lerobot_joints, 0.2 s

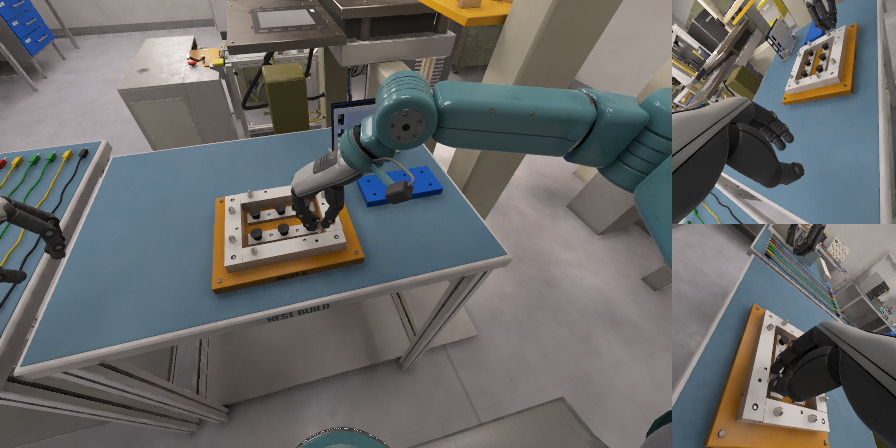R joints 95 42 -86 113 86 -55 1, 466 -64 91, 1 1 -100, 35 94 1, 3, tips 15 37 125, 24 56 125, 6 54 125. L joints 119 85 -103 118 103 -56 -14, 450 320 136, 2 -3 -100, -70 71 -4, 29, tips 15 -25 124, 23 -69 125, 6 -69 126. Torso joints 256. Base. Head -14 50. Camera 164 -18 446, 63 -16 -76, -24 -97 0
{"right_j1.pos": 95.3, "right_j2.pos": 42.2, "right_j3.pos": -86.1, "right_j4.pos": 113.0, "right_j5.pos": 86.2, "right_j6.pos": -54.5, "right_j7.pos": 1.3, "right_grip.pos": 3, "right_thumb_x.pos": 15.2, "right_thumb_y.pos": 37.1, "right_thumb_z.pos": 124.6, "right_index_x.pos": 23.6, "right_index_y.pos": 56.3, "right_index_z.pos": 125.3, "right_middle_x.pos": 6.2, "right_middle_y.pos": 54.4, "right_middle_z.pos": 125.4, "left_j1.pos": 118.9, "left_j2.pos": 84.9, "left_j3.pos": -103.5, "left_j4.pos": 118.2, "left_j5.pos": 103.3, "left_j6.pos": -55.9, "left_j7.pos": -14.3, "left_grip.pos": 30, "left_thumb_x.pos": 15.1, "left_thumb_y.pos": -24.8, "left_thumb_z.pos": 124.4, "left_index_x.pos": 23.4, "left_index_y.pos": -68.9, "left_index_z.pos": 125.1, "left_middle_x.pos": 6.3, "left_middle_y.pos": -69.0, "left_middle_z.pos": 125.6, "t1.pos": 255.6, "forward.pos": 0.0, "left.pos": 0.0, "turn_left.pos": 0.0, "pan.pos": -13.9, "tilt.pos": 49.9}

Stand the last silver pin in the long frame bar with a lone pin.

{"right_j1.pos": 94.1, "right_j2.pos": 41.3, "right_j3.pos": -86.6, "right_j4.pos": 113.1, "right_j5.pos": 84.7, "right_j6.pos": -53.6, "right_j7.pos": 2.3, "right_grip.pos": 0, "right_thumb_x.pos": 14.8, "right_thumb_y.pos": 45.0, "right_thumb_z.pos": 122.5, "right_index_x.pos": 22.7, "right_index_y.pos": 52.1, "right_index_z.pos": 123.8, "right_middle_x.pos": 6.0, "right_middle_y.pos": 50.9, "right_middle_z.pos": 123.3, "left_j1.pos": 118.9, "left_j2.pos": 85.0, "left_j3.pos": -103.4, "left_j4.pos": 118.3, "left_j5.pos": 103.3, "left_j6.pos": -55.9, "left_j7.pos": -14.3, "left_grip.pos": 31, "left_thumb_x.pos": 15.3, "left_thumb_y.pos": -24.8, "left_thumb_z.pos": 124.4, "left_index_x.pos": 23.6, "left_index_y.pos": -69.1, "left_index_z.pos": 125.6, "left_middle_x.pos": 6.2, "left_middle_y.pos": -69.1, "left_middle_z.pos": 125.6, "t1.pos": 255.6, "forward.pos": 0.1, "left.pos": -0.1, "turn_left.pos": 0.0, "pan.pos": -13.9, "tilt.pos": 49.9}
